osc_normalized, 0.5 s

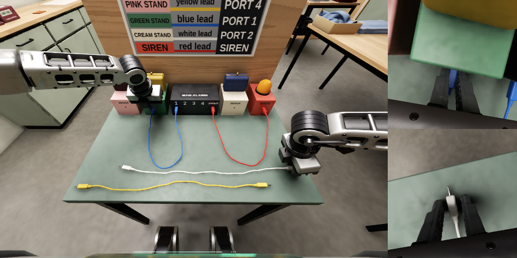R 313 -320 15, -1 -34 -94, -100 1 1, 26. L 550 167 57, 33 0 -94, 0 -100 0, 11. Base. Head 0 50. Camera 116 0 447, 64 0 -77, 0 -100 0

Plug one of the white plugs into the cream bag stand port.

[0.000, 0.000, 0.000, 0.000, 0.000, 0.000, 1.00, -0.008, 0.001, 0.005, 0.004, -0.010, -0.010, 1.00, -0.002, 0.000, 0.000, 0.000, 0.000]
